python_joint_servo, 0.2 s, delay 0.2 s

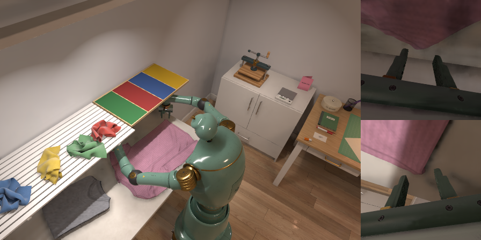R joints 95 35 -83 63 115 -108 -64, 646 -293 835, 1 -3 -100, 81 59 -1, 49. L joints 79 25 -62 57 73 -58 -154, 778 194 820, 62 -24 -74, 31 95 -5, 47. Torso joints 216. Base. Camera -226 936 2302, 36 -61 -70, -82 -57 8
right.servo_j([1.658, 0.609, -1.445, 1.101, 2.014, -1.880, -1.117])
right.gripper.move(0.049)
left.servo_j([1.378, 0.435, -1.075, 1.000, 1.274, -1.012, -2.686])
left.gripper.move(0.047)
torso.move(0.216)
base.move(0.000, 0.000, 0.000)

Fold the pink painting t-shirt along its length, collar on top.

right.servo_j([1.671, 0.575, -1.471, 1.014, 2.056, -1.885, -0.859])
left.servo_j([1.371, 0.425, -1.075, 0.975, 1.269, -0.991, -2.707])
